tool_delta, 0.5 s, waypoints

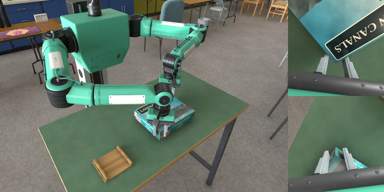R 71 632 595, 0 100 -1, -99 0 12, 34. L 137 631 878, 0 100 1, -99 0 12, 34. Base. Camera 681, 0 59 81, 100 0 0

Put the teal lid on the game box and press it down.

R495499503500499500518 L505500502500501500520 B500500500
